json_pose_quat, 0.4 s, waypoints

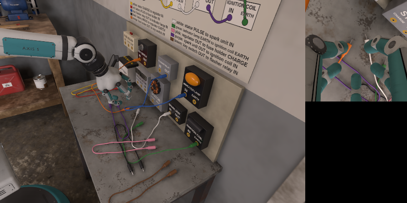R 611 -167 91, 48 -12 -87, -47 -87 -14, 49, tips 0 -33 146, 31 -10 146, 19 26 146, -19 26 146, -31 -10 146. Base. Camera 216 -711 553, 59 55 -59, 71 -70 5
{"arm": {"position": [0.611, -0.167, 0.091], "rotation": [0.003, -0.933, 0.251, -0.258], "gripper": 0.049, "thumb": [0.000, -0.033, 0.146], "index": [0.031, -0.010, 0.146], "middle": [0.019, 0.026, 0.146], "ring": [-0.019, 0.026, 0.146], "little": [-0.031, -0.010, 0.146]}, "base": [0.000, 0.000, 0.000]}

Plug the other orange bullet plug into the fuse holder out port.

{"arm": {"position": [0.616, -0.161, 0.061], "rotation": [0.013, -0.938, 0.252, -0.238], "thumb": [0.000, -0.032, 0.146], "middle": [0.019, 0.025, 0.146]}}
